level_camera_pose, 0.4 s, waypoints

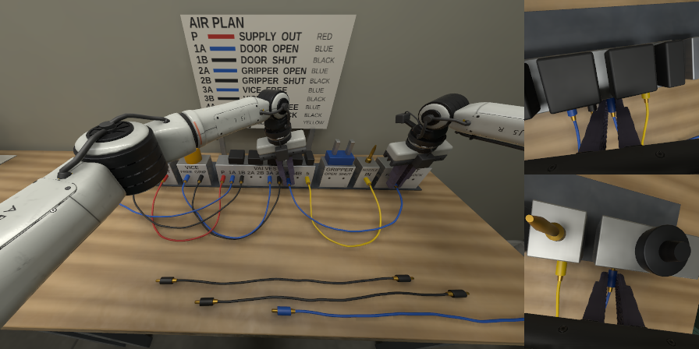R 434 397 413, 17 97 15, 98 -17 -1, 14. L 87 394 422, 24 97 4, 97 -24 -3, 14. Base. Head 0 41. Camera 454, 0 66 75, 100 0 0
R608599353517597515598483499014 L522598356524597504597476497014 B500500500 E500500

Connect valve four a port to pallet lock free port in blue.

R609599358517597516598482499000 L522598361524597504597476497000
